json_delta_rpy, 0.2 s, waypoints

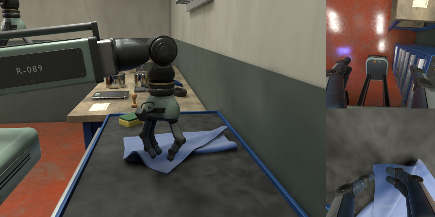R 132 -591 50, 0 0 -100, 60 80 0, 24, tips 0 -22 146, 12 20 147, -12 20 146. L 610 -54 242, 0 0 -100, 0 -100 0, 126, tips 0 75 145, 12 -74 147, -12 -74 147. Camera -450 -571 335, 96 -4 -29, -4 -100 -2

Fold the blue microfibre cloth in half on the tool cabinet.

{"right": {"position": {"x": 2.1, "y": 0.7, "z": -6.1}, "rotation": {"roll": 0.0, "pitch": 0.1, "yaw": -0.1}, "grip": 0.22, "thumb": {"thumb_x": 0.0, "thumb_y": -3.0, "thumb_z": 0.0}, "index": {"index_x": 0.0, "index_y": 4.0, "index_z": 0.0}, "middle": {"middle_x": 0.0, "middle_y": 4.0, "middle_z": 0.0}}, "left": {"position": {"x": 0.1, "y": -0.1, "z": -0.1}}}
